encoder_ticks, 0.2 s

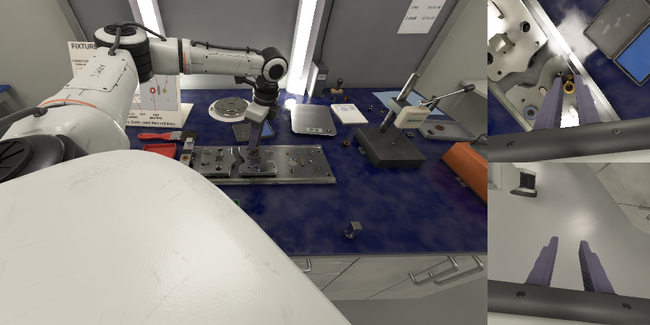R joints 125 59 -109 126 -70 89 -28, 349 -236 180, 0 0 -100, 100 2 0, 35. L joints 99 65 -107 91 88 -87 141, 460 440 54, -6 13 -99, 91 42 0, 19. Torso joints 377. Base. Head 52 46. Camera 120 63 487, 43 55 -72, 78 -62 0
3466,2720,808,3479,1257,3061,1733,35,3170,2786,829,3080,3053,1061,3647,19,377,0,0,2048,2636,2569

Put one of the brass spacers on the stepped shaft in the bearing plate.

3466,2718,808,3478,1257,3061,1733,35,3168,2786,828,3079,3052,1063,3647,34,376,0,0,2048,2635,2569
